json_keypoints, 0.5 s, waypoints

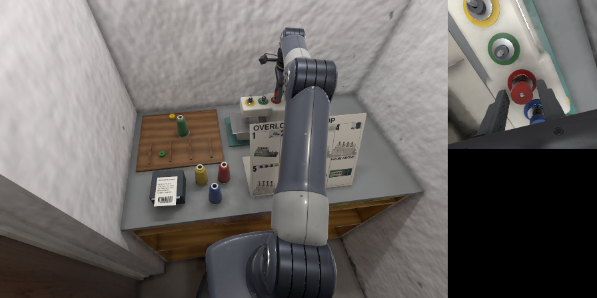R 694 -168 221, 0 0 -100, 99 -17 0, 40. Base. Head -7 54. Camera 15 144 818, 58 -7 -81, -13 -99 0
{"arm": {"points": [694.2, -168.6, 340.7, 664.8, -163.0, 220.7, 723.9, -173.1, 220.8]}, "base": [0.0, 0.0, 0.000], "head": [-0.127, 0.942]}

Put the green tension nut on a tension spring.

{"arm": {"points": [689.3, -132.0, 379.8, 659.5, -128.6, 259.8, 719.2, -134.2, 259.8]}, "head": [-0.126, 0.941]}
